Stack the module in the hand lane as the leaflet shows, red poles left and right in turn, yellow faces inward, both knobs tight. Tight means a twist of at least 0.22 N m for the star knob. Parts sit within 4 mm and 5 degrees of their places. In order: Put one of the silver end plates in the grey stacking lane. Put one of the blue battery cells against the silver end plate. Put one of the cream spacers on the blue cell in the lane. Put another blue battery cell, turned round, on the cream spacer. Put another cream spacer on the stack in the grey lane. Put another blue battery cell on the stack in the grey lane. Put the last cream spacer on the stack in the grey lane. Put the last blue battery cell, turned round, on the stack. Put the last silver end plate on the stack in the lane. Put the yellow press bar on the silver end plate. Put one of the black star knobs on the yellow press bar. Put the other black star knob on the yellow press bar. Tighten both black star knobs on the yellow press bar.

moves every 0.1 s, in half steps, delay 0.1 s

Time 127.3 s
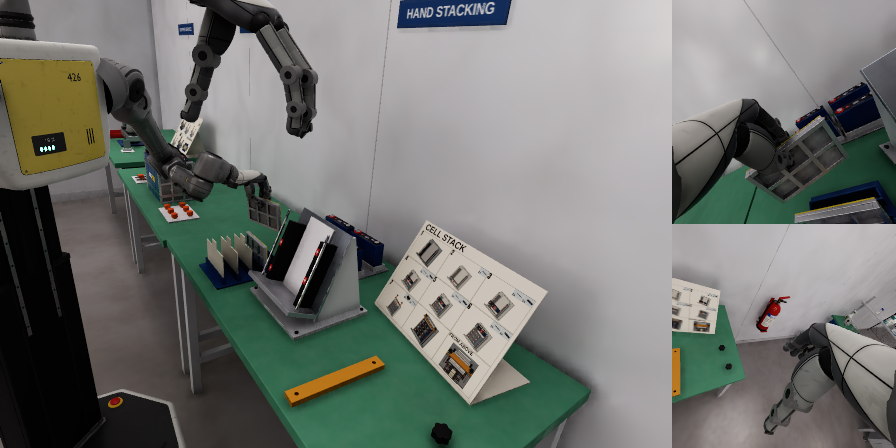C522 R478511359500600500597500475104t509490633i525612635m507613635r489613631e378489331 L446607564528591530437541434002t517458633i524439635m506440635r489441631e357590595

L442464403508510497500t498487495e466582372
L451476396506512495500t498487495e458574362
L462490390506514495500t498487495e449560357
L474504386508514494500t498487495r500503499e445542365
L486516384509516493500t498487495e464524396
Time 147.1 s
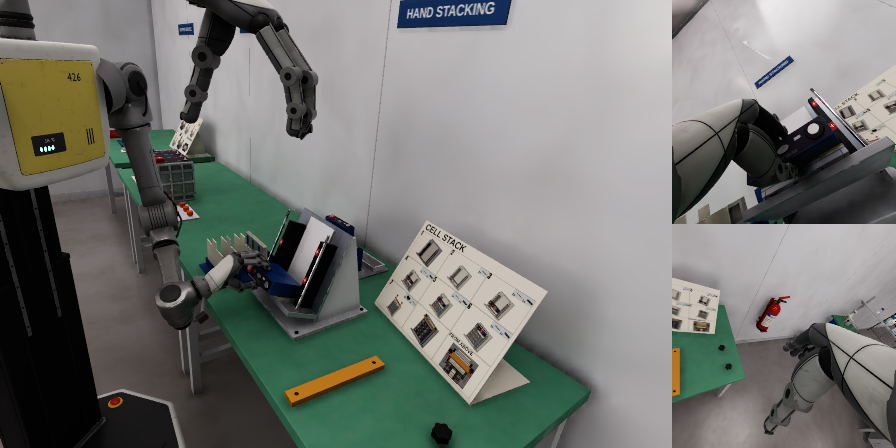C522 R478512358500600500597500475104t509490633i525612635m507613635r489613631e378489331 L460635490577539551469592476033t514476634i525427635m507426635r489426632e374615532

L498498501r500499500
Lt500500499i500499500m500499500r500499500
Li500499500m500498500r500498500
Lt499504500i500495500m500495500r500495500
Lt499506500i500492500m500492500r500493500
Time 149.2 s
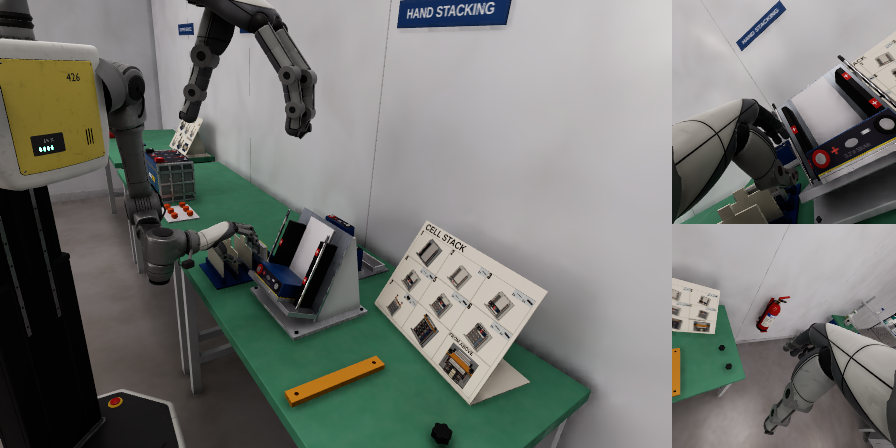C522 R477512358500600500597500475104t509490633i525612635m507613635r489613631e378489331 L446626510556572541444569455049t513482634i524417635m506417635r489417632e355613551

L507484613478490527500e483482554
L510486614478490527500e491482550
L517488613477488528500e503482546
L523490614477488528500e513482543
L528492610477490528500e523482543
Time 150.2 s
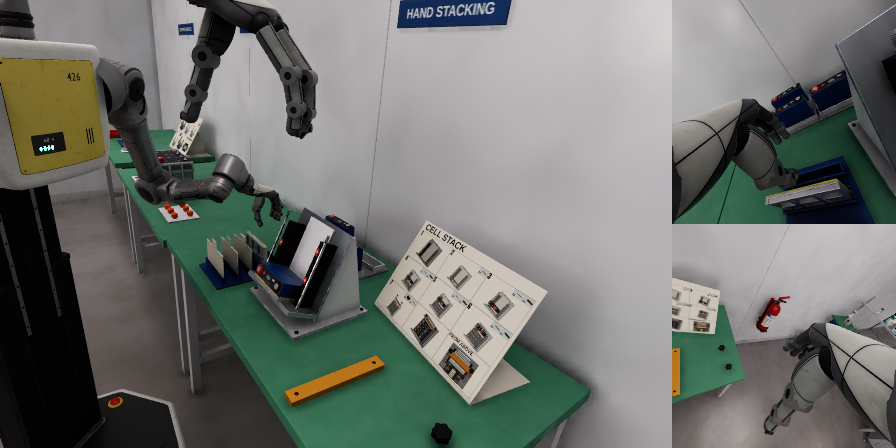C522 R478512359500600500597500475104t509490633i525612635m507613635r489613631e378489331 L455622564508599508432511427049t513482634i524417635m506417635r489417632e357603576

L515496539492496509500
L505498516
L498498504500498500500
hold
L498498501
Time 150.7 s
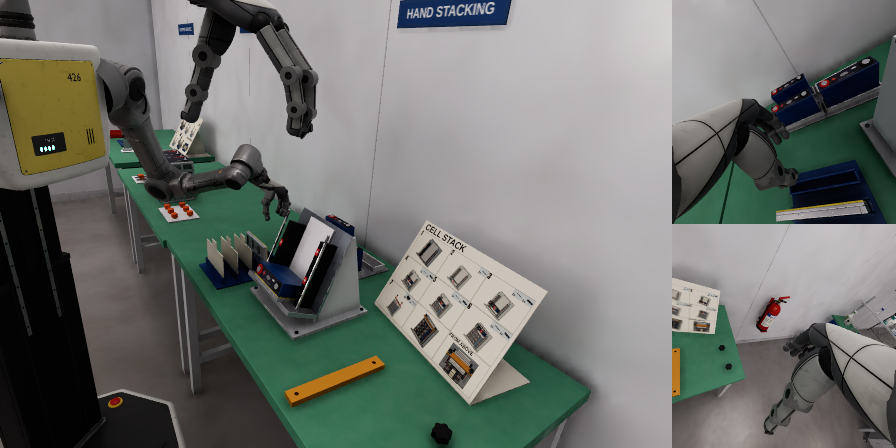C522 R478512359500600500597500475104t509490633i525612635m507613635r489613631e378489331 L458622572500600500434500425049t513482634i524417635m506417635r489417632e361602579

hold
hold
L500500503
L500500503
hold
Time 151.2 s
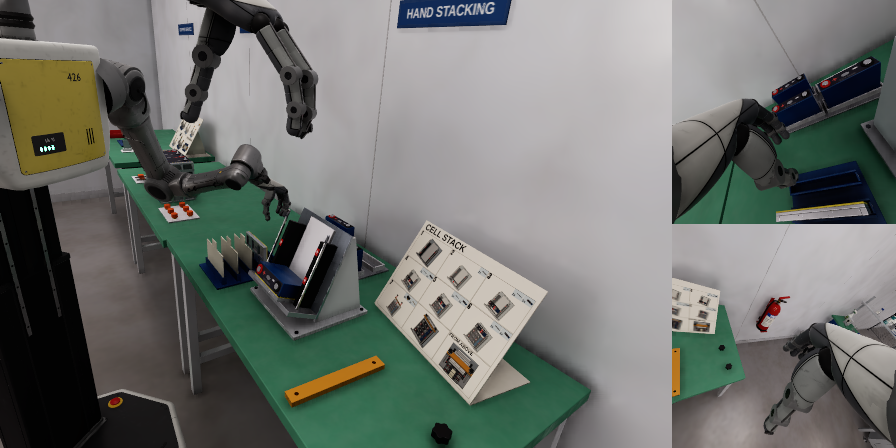C522 R478512359500600500597500475104t509490633i525612635m507613635r489613631e378489331 L458622572500600500434500425049t513482634i524417635m506417635r489417632e361602579

hold
B499499502
B495495512
B487488529
B478480547
B473474559
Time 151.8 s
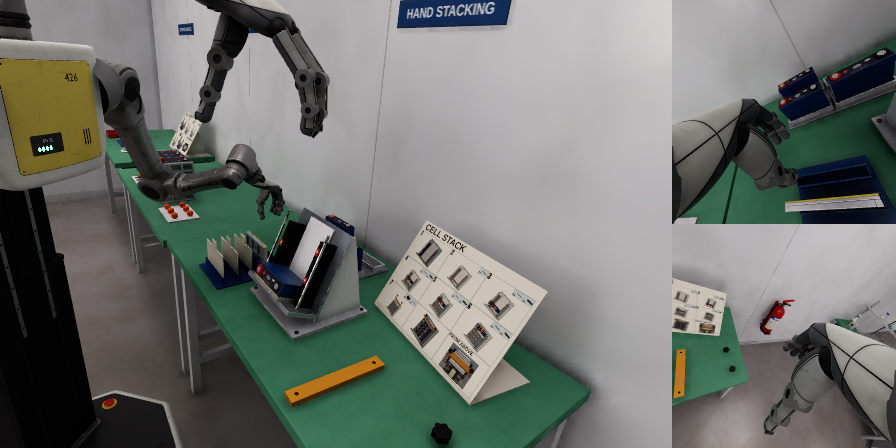C522 R481512365499600500598501481104t509490633i525612635m507613635r489613631e380489331 L450623577500600500439500421049t513482634i524417635m506417635r489417632e355602579

B471472564
B472473561
B477478551
B484485535
hold
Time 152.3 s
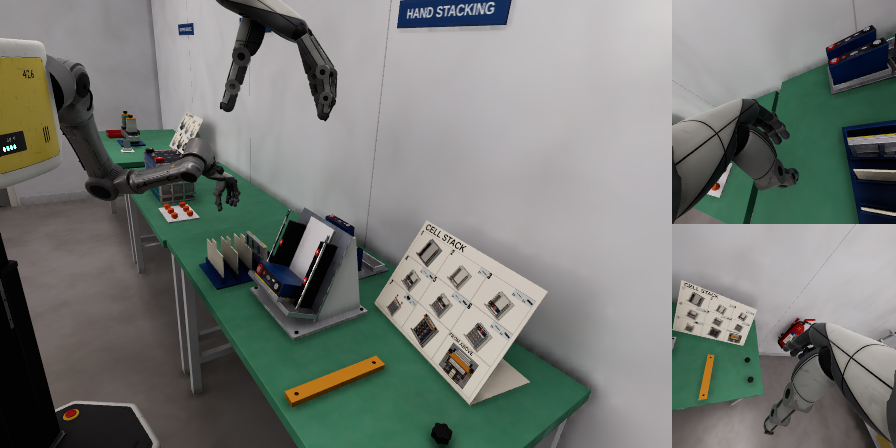C522 R482511387500600500600500501104t509490633i525612635m507613635r489613631e393489335 L410622589501600500456501410049t513482634i524417635m506417635r489417632e318602572

hold
hold
hold
hold
hold
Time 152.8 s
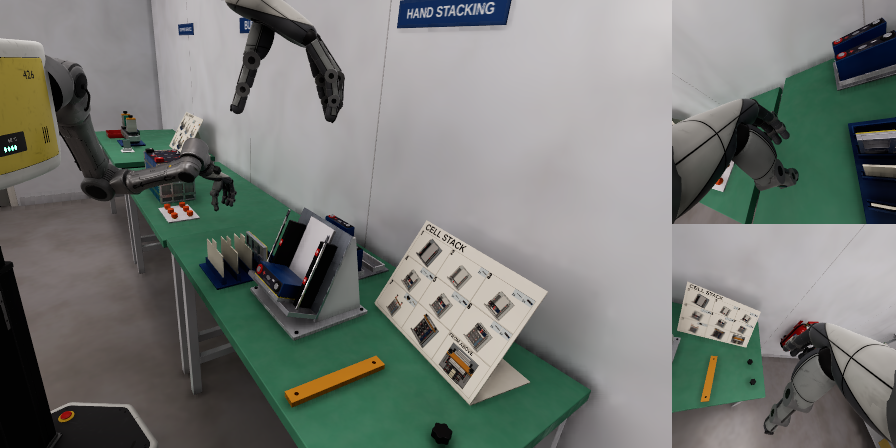C522 R484512390500600500600500502104t509490633i525612635m507613635r489613631e395489336 L408622590500600500457500410049t513482634i524417635m506417635r489417632e313602571

hold
hold
hold
hold
L498498497r500501499
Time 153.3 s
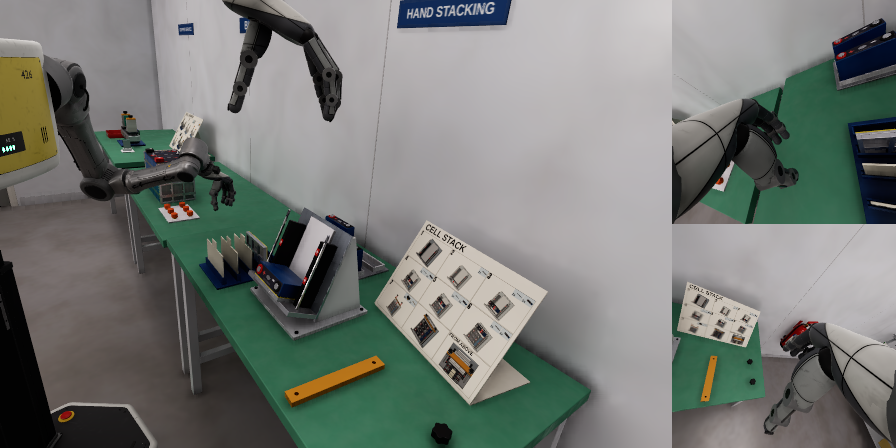C522 R483512389500600500600500502104t509490633i525612635m507613635r489613631e394489336 L408622590500600500457500410049t513482634i524417635m506417635r489417632e313602571

L497500480500506500500t501496500i500504500m500504500r500505499
L501502459500514500500t501493500i500507500m500507500r500508500
L504504436500520500500t502490500i500510500m500510500r500510500
L506504419500524500500t502489500i500511500m500511500r500510500
L506506407500528500500t500499500i500501500m500501500r500504500e502508486
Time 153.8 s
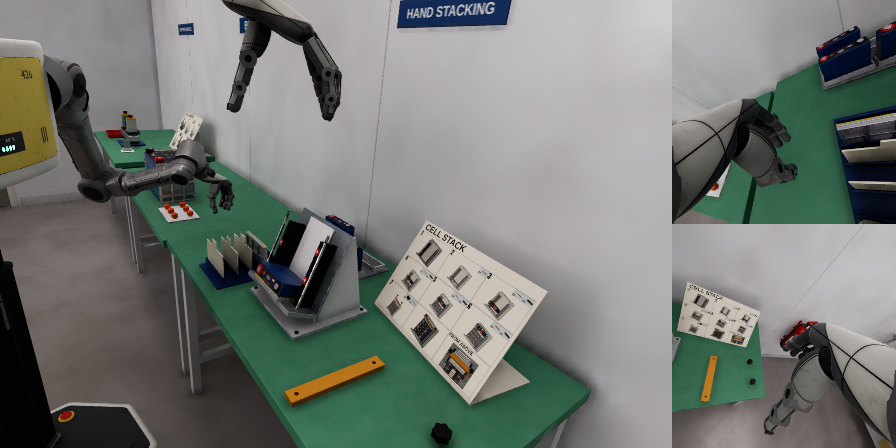C522 R483512389500600500600500502104t509490633i525612635m507613635r489613631e394489336 L409623580500600501448501415033t515474634i524425635m506425635r489426631e312603569

L506506401499532498500t501490498i500506499m500503499r500504500e504506489
L508504400497532500500t500501500i500502500m500502500r500501500e510508487
L506502401498530501500t500498500i500504500m500505500r500502500e518510484
L507500405498530501500t500501501i500499500m500501500
L507502411497528500500t501484496i499509498m500504499
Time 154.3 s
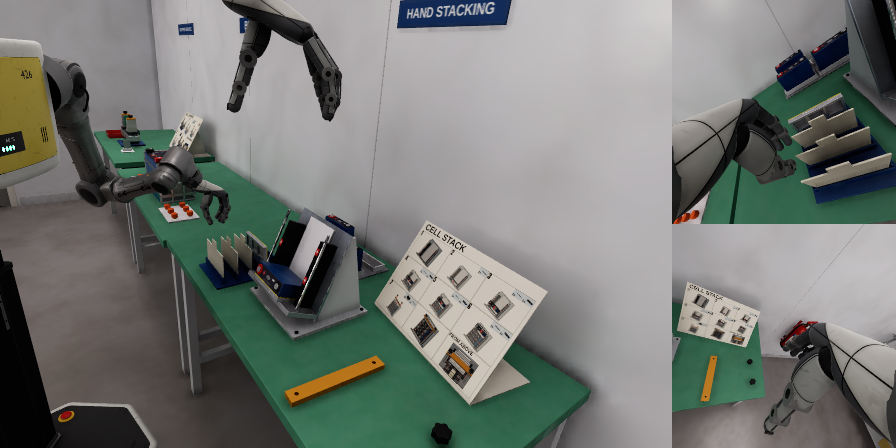C522 R483512389500600500600500502104t509490633i525612635m507613635r489613631e394489336 L411624555500600501427501431022t515469634i525431635m506431635r489431631e313605565

L505508432497522500500t500501500i500501500m500501500
L501514453498518501500t499502500i500499500m500499500
L500510477t500493498i500503499m500503499
Lt499502501i501499500m500500501
L498500501t500499500i501500500m500501500
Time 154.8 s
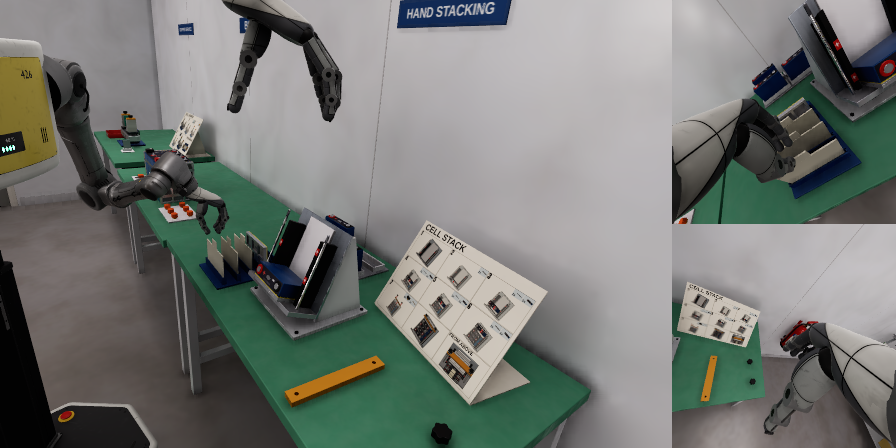C522 R483512389500600500600500502104t509490633i525612635m507613635r489613631e394489336 L412626542500600501417500444011t517461632i524435634m506433634r489431631e316607562

Lt499506502i501496501m500498501
L498502501i500498501m500499500
L498516501499500498500
L498532501
L497536500e487498503
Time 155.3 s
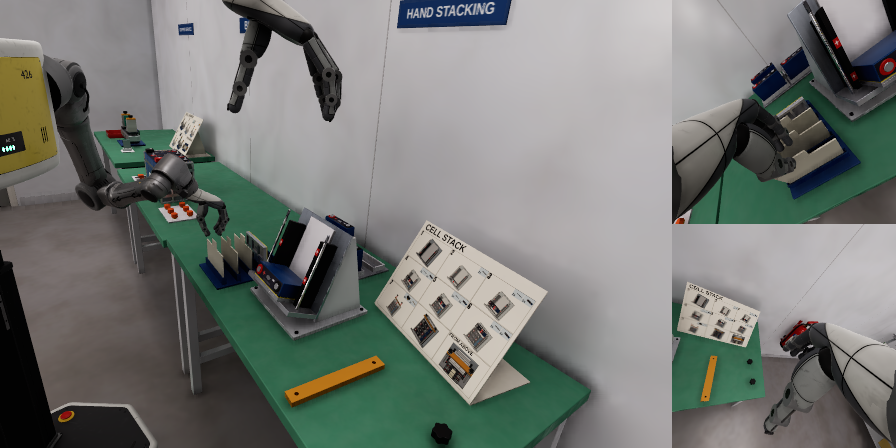C522 R483512389500600500600500502104t509490633i525612635m507613635r489613631e394489336 L412629542500600500417500444018t516466634i525432635m506432635r489431631e315607562

L497532500
L498526501
L498524501
L498514501
hold
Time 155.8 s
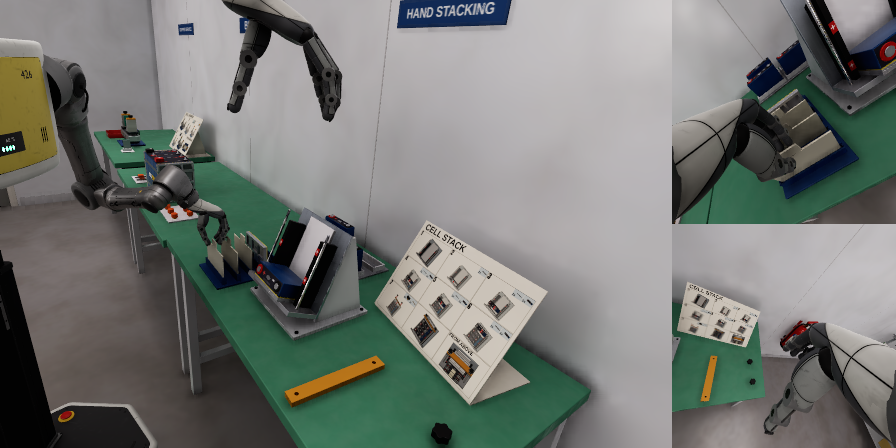C522 R483512389500600500600500502104t509490633i525612635m507613635r489613631e394489336 L412636542500600500417500444018t516466634i525432635m506432635r489431631e312606561

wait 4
L497498500
hold
hold
hold
Lt500497500i500504500m500503500r500503500
Lt501496500i500505500m500505500r500505500
Lt501496500i500505500r500505500
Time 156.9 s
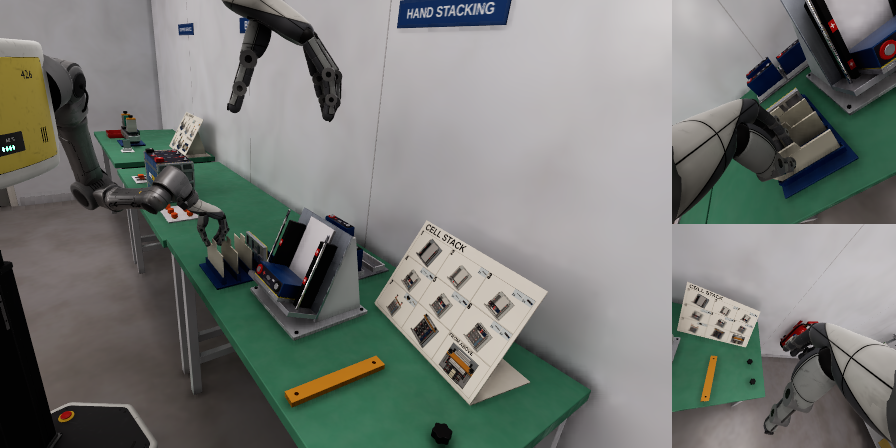C522 R483512389500600500600500502104t509490633i525612635m507613635r489613631e394489336 L412636542500600500417500444015t516465634i525434636m506433635r489433631e311606561

Lt501496500i500506500m500505500r500505500
Lt501497500i500505500m500505500r500505500
Lt501497500i500506500m500505500r500505500
Lt501497500i500506500m500505500r500505500
Lt501497501m500505500r500505500
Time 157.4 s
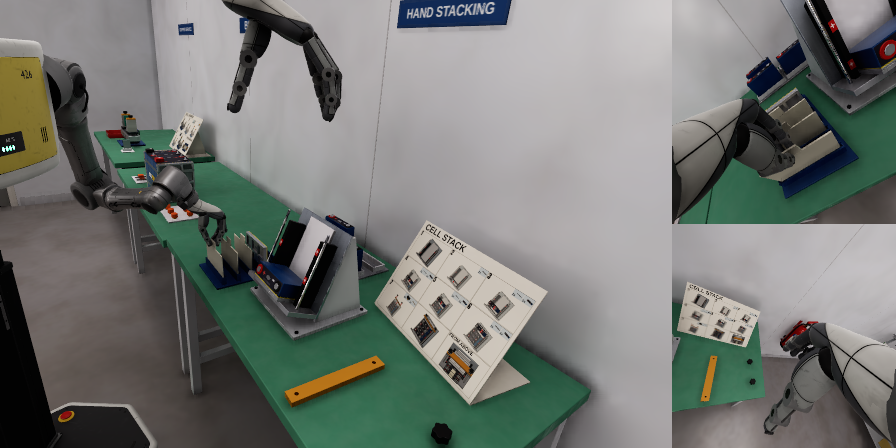C522 R483512389500600500600500502104t509490633i525612635m507613635r489613631e394489336 L412636542500600500417500444002t517460634i525442636m506441635r489441631e311606561

L498490501t500498499i499503498m500500499r500505500
L498476501t501492497i498504498m500500499r500505500
L498464501t501486494i498506496m500502498r500503500
L497460500t501486495i498507497
L496458495503500495500t501487496i499509497m500504499r500501500
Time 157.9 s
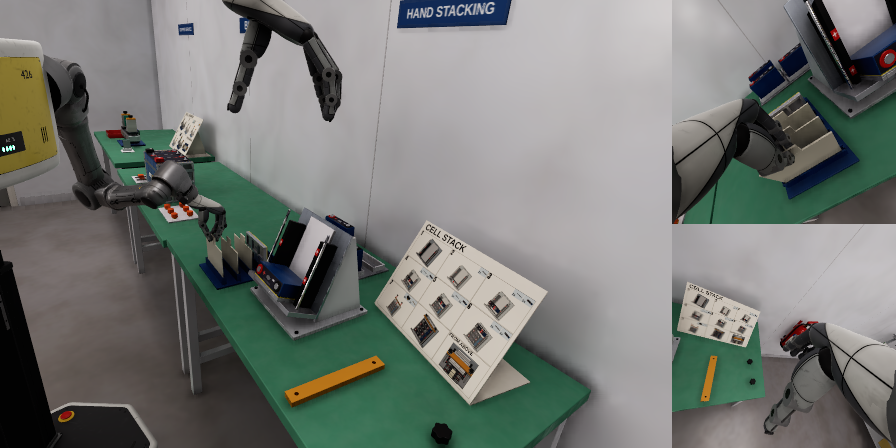C522 R483512389500600500600500502104t509490633i525612635m507613635r489613631e394489336 L412630542500600500418500443000t517458633i525443635m507442635r489448632e313607562

L497452487510500487500t501488496m500504498
L501448472515498480500t500489496m500505498e513508490
L505444455519498475500t501488496
L509446440521500471500t501488496
L513452429522500470500t501488496
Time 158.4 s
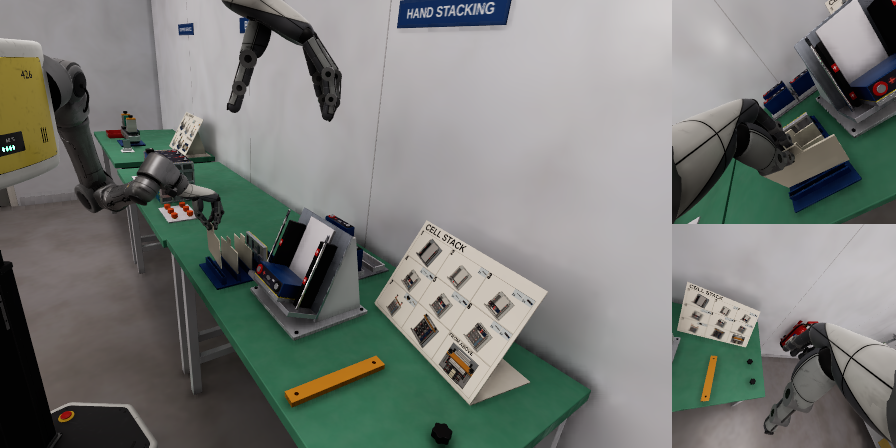C522 R483512389500600500600500502104t509490633i525612635m507613635r489613631e394489336 L413619536515598511420519444000t517458634i526444636m507442635r489448632e315608559

L517456421522500470500t501488496
L519462417522502470500t501488496e541516452
L523466416522502470500t501488496e545514457
L526472416522502470500t501488496e550512456
L530478415521504468500t501488496i498507497e551510455
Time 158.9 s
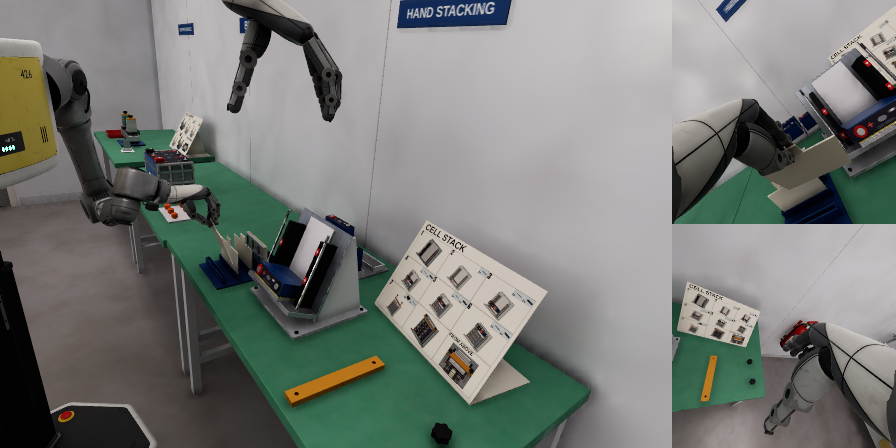C522 R483512389500600500600500502104t509490633i525612635m507613635r489613631e394489336 L420608516540586530429550451000t517458634i526444636m507442636r489448632e324612547

L534484417521504468500t501488496e552506459
L538488419519504470500t501488496e556502461
L542494421521504471500t501488496m499505497e559500462
L545502424522506470500t501488496e561496465
L550508428521506468500t501488496e564494465
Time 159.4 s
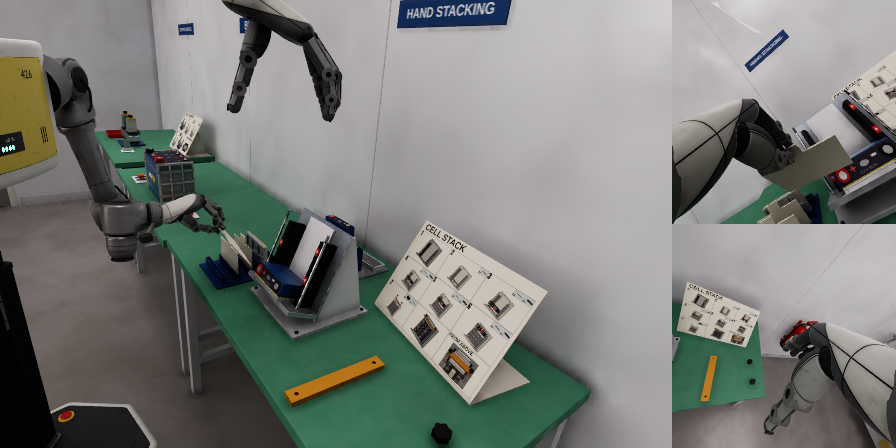C522 R483512389500600500600500502104t509490633i525612635m507613635r489613631e394489336 L430604495562565544445576465000t517458634i525444636m507442635r489448632e337614536

L558518437519504470500t501488496i498508497e565490467
L563530448517504474500t501488496e567488468
L561534468515504480500t501488496
L552530492t501488496
L535520506502502496500t501488496
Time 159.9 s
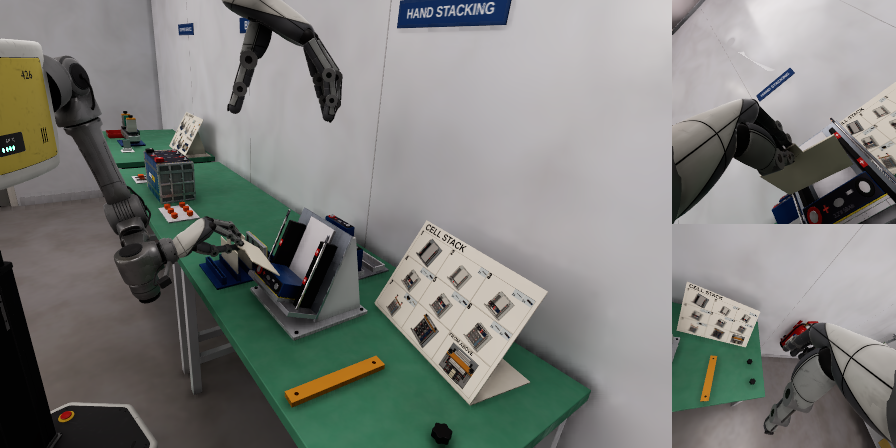C522 R483512389500600500600500502104t509490633i525612635m507613635r489613631e394489336 L447610482575541551463591481000t517458634i525444636m507442635r489448632e355611527

L515508506t501488496
L501502504t501488496
Lt501488496
Lt501488496
Lt501488496
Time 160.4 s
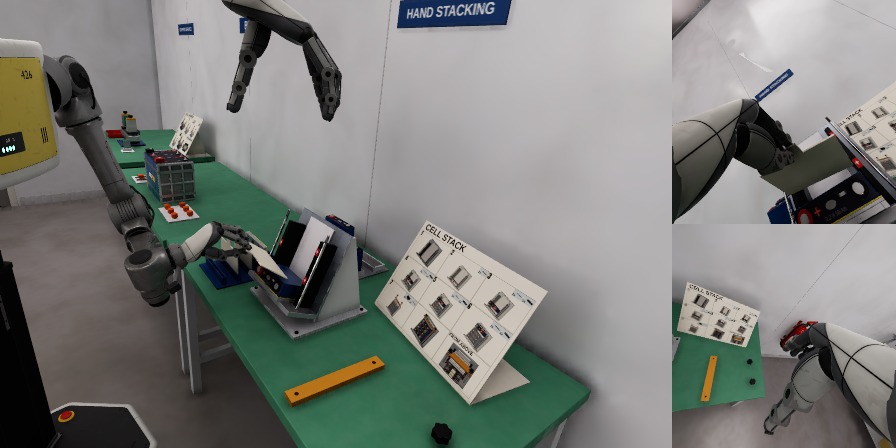C522 R483512389500600500600500502104t509490633i525612635m507613635r489613631e394489336 L449611483576541550464591481000t517457634i525444636m507442635r489448632e356611527

Lt501488496
Lt501488496
Lt501488496
Lt501488496
Lt501489496
Lt501489496
L498500504t501488496
L502504506495496497500t501488496
L507512509489490493500t500489496
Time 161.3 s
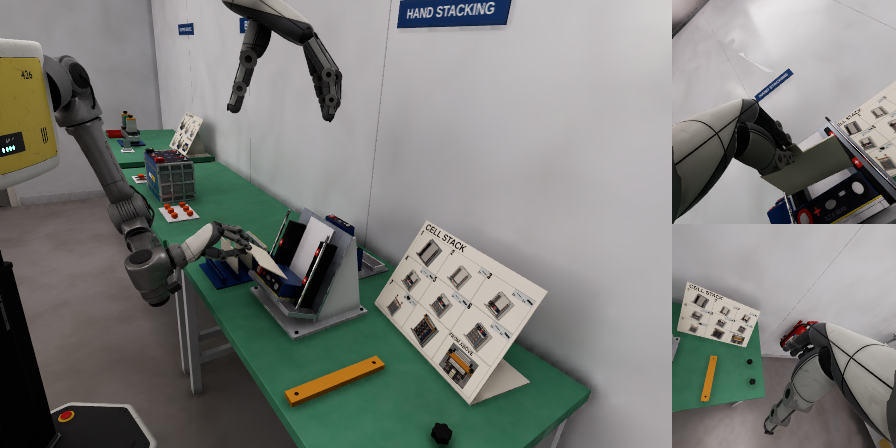C522 R483512389500600500600500502104t509490633i525612635m507613635r489613631e394489336 L449611483576541550463591481000t517458634i525444636m507442635r489448632e356611527

L517524512489490493500t500489496
L524534517493494495500t500489496
L527542522t500488496
L526544523t500488496
L520540520499500498500t500489496
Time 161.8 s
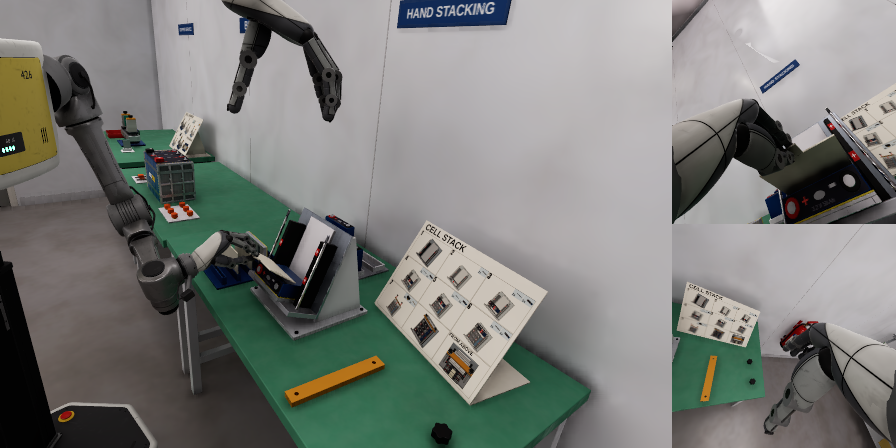C522 R483512388500600500600500502104t509490633i525612635m507613635r489613631e394489336 L454619486575541552469591474000t517458634i525444636m507442635r489448632e358610523

L517534515t500489496
L513528510t500488496
L510522510498502501500t500488496
L507520509t500488496
L505518509t500488496
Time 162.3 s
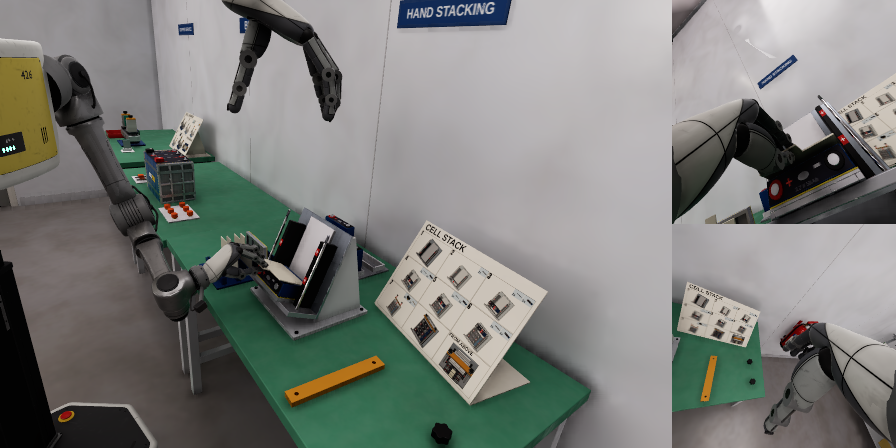C522 R483512389500600500600500502104t509490633i525612635m507613635r489613631e394489336 L459627489575540552470591473000t517458634i525444636m506442635r489448632e360609522

L502510506t500488496m500504498
L500502503t500488496
Lt500488496
Lt500488496
Lt500491497i498506498m499503499
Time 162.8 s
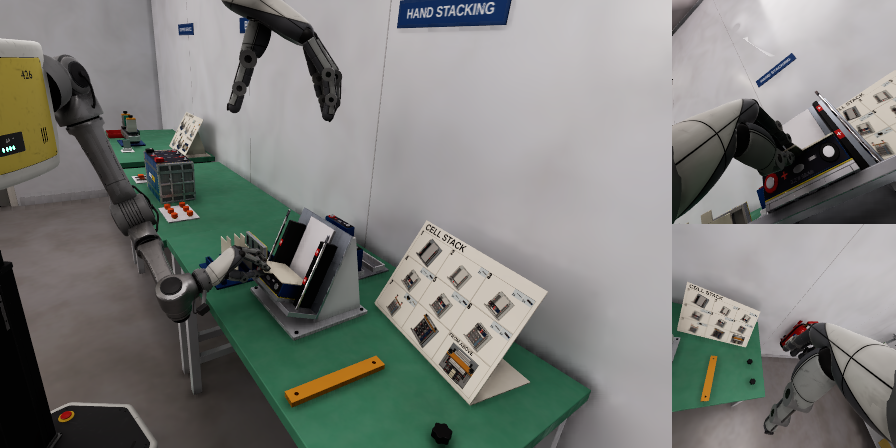C522 R483512389500600500600500502104t509490633i525612635m507613635r489613631e394489336 L460630490575541552469591473000t517458634i525444636m507442635r489448632e360609522

Lt500497499i499502499m500501499
Lt500501500i500500499m501500500
Li501500500m500499500r500499500
Lt500501500i500499500m500499500r500498500
Lt500501500
Lt500503500i499497500m500497500r500496500
Lt499507500i500491499m500493499r500492500
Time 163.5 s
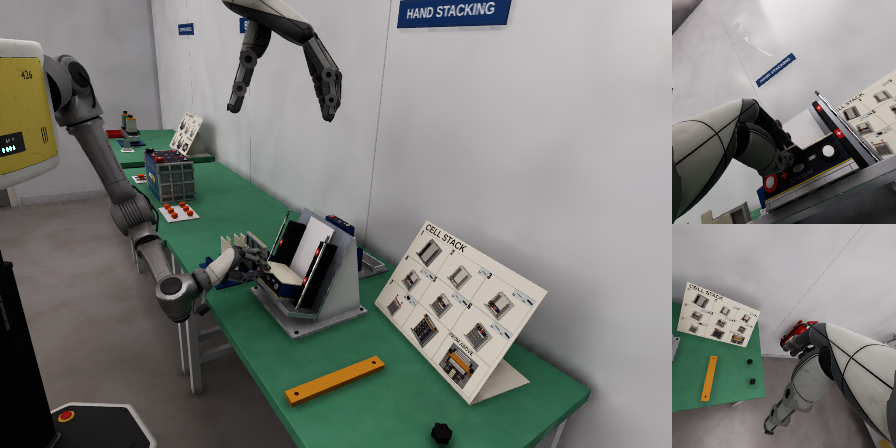C522 R483512389500600500600500502104t509490633i525612635m507613635r489613631e394489336 L460630490575541552469591473003t517459634i525441636m507440635r489447632e360609522

Lt499507500i500490499m500492500r500488500
Li500493499r500488500
Lt500502500i500498500
hold
L496496501
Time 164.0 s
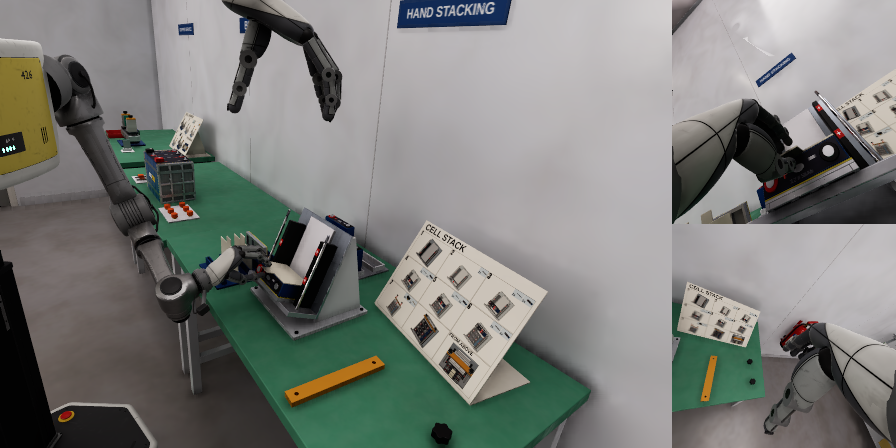C522 R483512389500600500600500502104t509490633i525612635m507613635r489613631e394489336 L460630490575541552469591473019t516467634i525432635m507432635r489433631e360609522

L483490491
L466482483
L456474489497500505500
L452470507493500511500
L457472546490500516500e459510555
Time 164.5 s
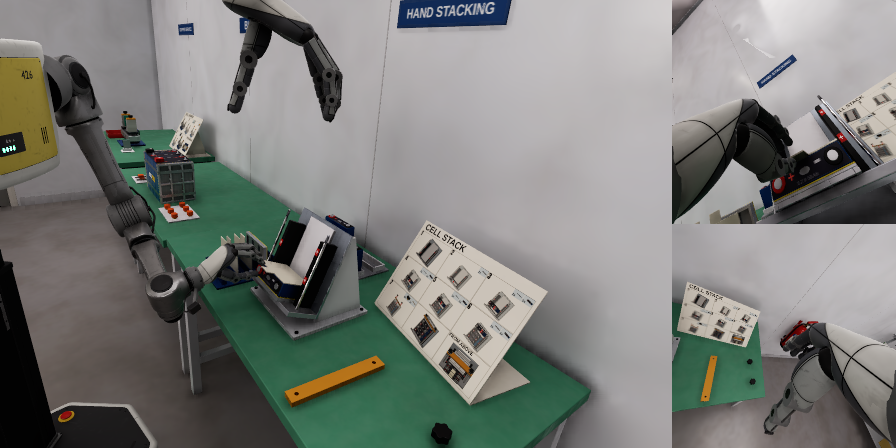C522 R483512389500600500600500502104t509490633i525612635m507613635r489613631e394489336 L455627488575542551468590472019t516467634i525432635m507432635r489432631e357611523

L464474584488500520500e455506579
L478480608484500522500e456500590
L489482615484500522500e461494586
L502486616486500521500e470488582
L509488615488500520500e478482576
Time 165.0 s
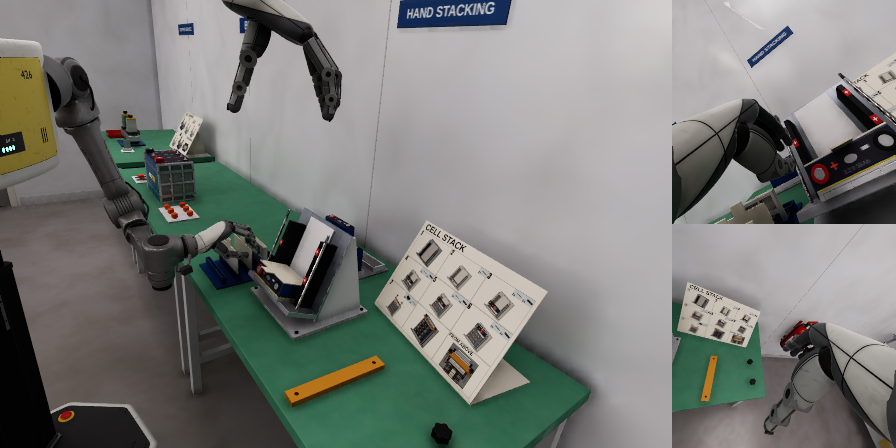C522 R483512389500600500600500502104t509490633i525612635m507613635r489613631e394489336 L447622507566561544452579462019t516467634i525432635m507432635r489432631e345612542

L517490613488500520500e487478571
L523492614486500521500e495476568
L530494613485500520500e503474566
L536496611486500518500e511470563
L541498610488500520500e520466558
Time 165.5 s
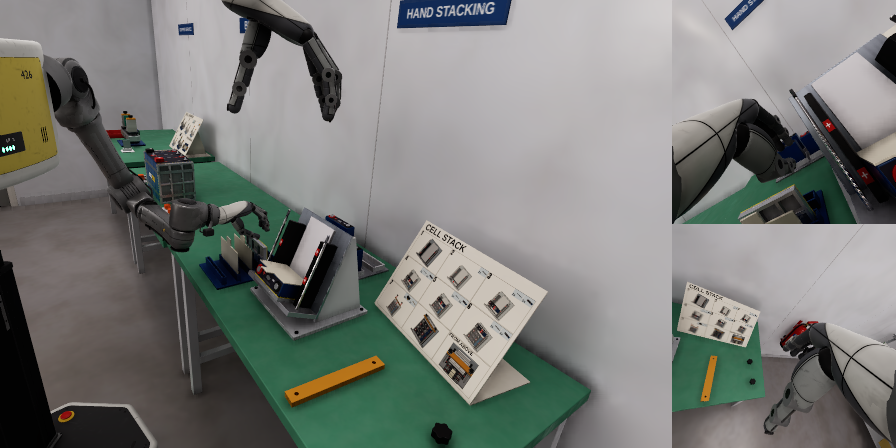C522 R483512389500600500600500502104t509490633i525612635m507613635r489613631e394489336 L452621536552578535437563454019t516467634i525432635m507432635r489432631e341606561

L545500610488500520500e526462556
L550502606486500521500e532460551
L553502603486500521500e541458546
L558504600486500521500e549456543
L560506600488500520500e554454537
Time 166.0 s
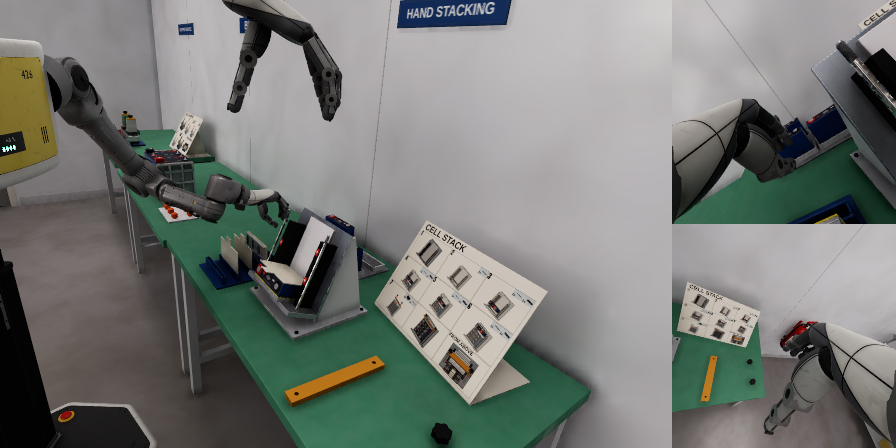C522 R483512389500600500600500502104t509490633i525612635m507613635r489613631e394489336 L464622563537590524427544448019t516467634i525432635m507432635r489432631e347596576

L566508598488500520500e562452530
L567510595486500521500e570450521
L570512593486500521500e581448513
L575514589486502521500
L574520582486502521500
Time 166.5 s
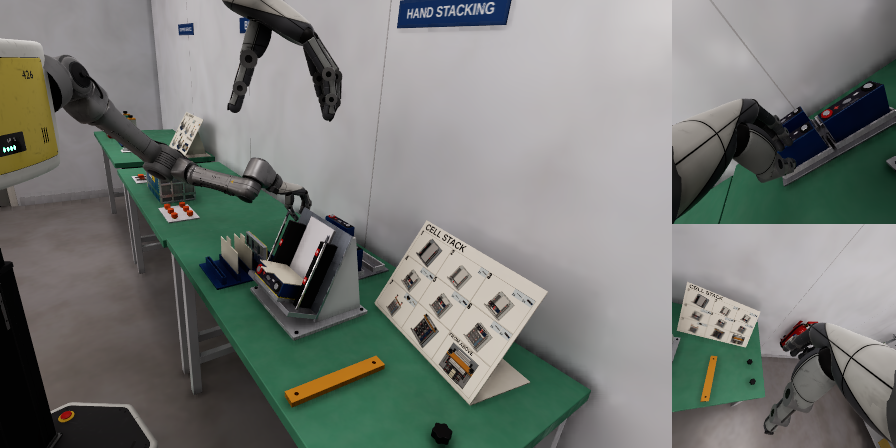C522 R483512389500600500600500502104t509490633i525612635m507613635r489613631e394489336 L480626587519597513420523444019t516467634i525432635m507432635r489432631e362584583

L568524574486500521500
L550524555488500520500
L532520531491502517500
L513512513
hold
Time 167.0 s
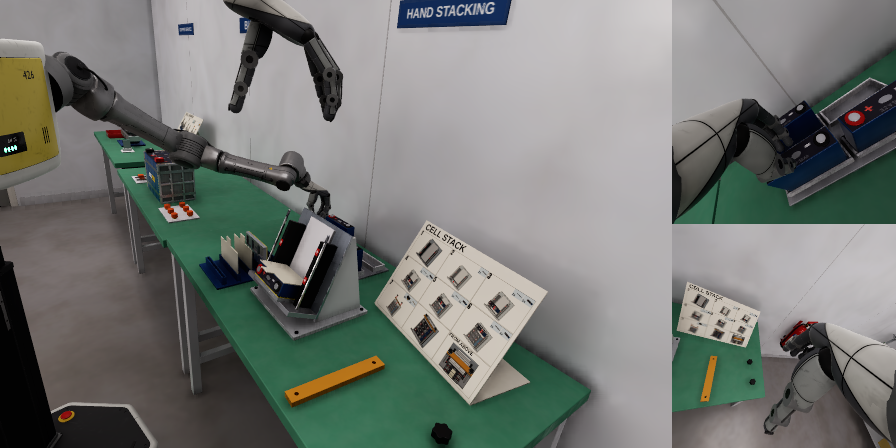C522 R484512389500600500600500502104t509490633i525612635m507613635r489613631e394489336 L495632602501600500417501444019t516467634i525432635m507432635r489432631e384571578

hold
hold
hold
hold
L499498496
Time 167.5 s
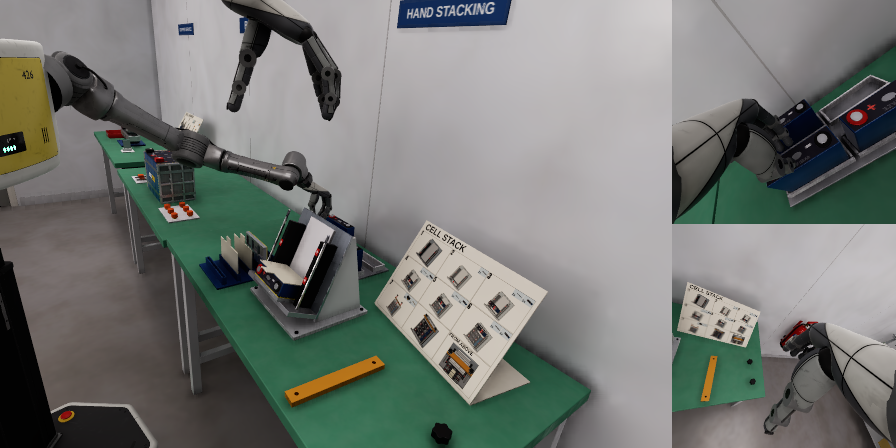C522 R483511389500600500600500502104t509490633i525612635m507613635r489613631e394489336 L495633603500600500417500444019t516467634i525432635m507432635r489432631e386571577

hold
hold
hold
hold
hold
L497518500500498500500t499504500i500496500m499496500r500495500
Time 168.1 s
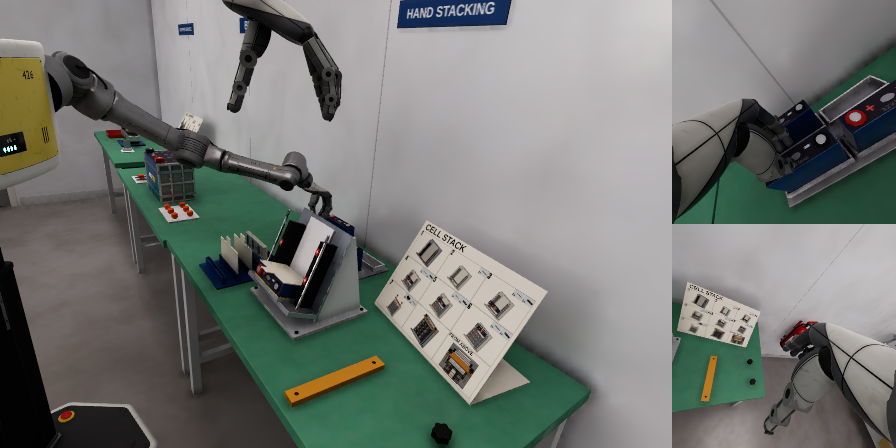C522 R483512389500600500600500502104t509490633i525612635m507613635r489613631e394489336 L495633603500600500417500444019t516467634i525432635m507432635r489432631e386571577

L496536501t499507500i500492500m499493500r500492500
L496542501t498510500i500489500m500490500r500489500
L496534501t498511500i500489500m500489500r500489500
L494536499t498510500i500491500m500485502r500491500
L493540498m500482504
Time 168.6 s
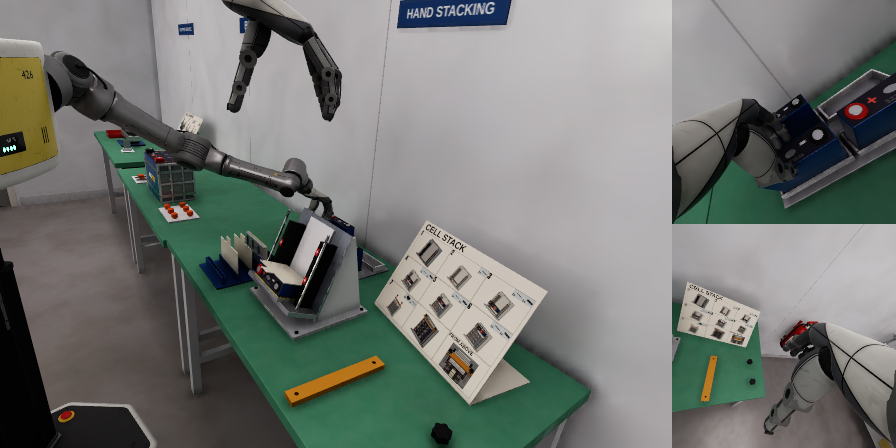C522 R483511389500600500600500502104t509490633i525612635m507613635r489613631e394489336 L496639603501600501417501444039t514478634i525420635m506428630r489419632e388572573

L494538499497500502500m501481506
Lt500501500m501479508
Lm501477510
Lm501475510
Lm501474511
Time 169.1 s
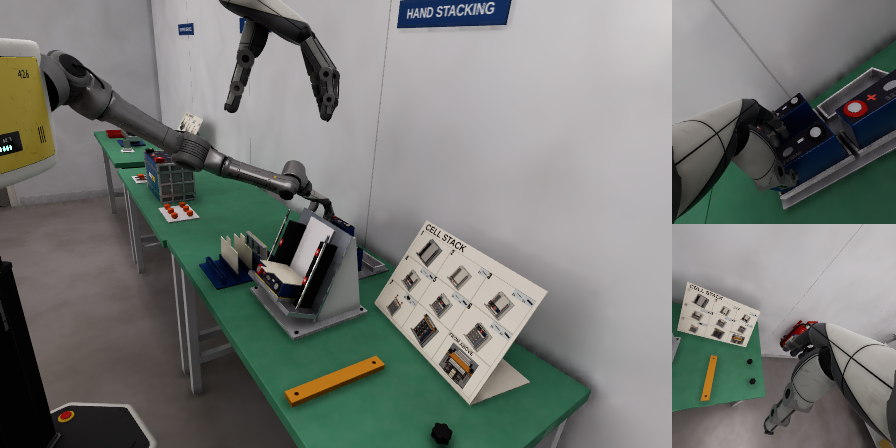C522 R483512388500600500600500502104t509490633i525612635m507613635r489613631e395489336 L496640603502600502417503444047t513483634i525416635m506424628r489415631e389573571

Lm501475510
Lm502480509
Li499503500m502488506
Li499508500m500507500
Li499509500m499514497
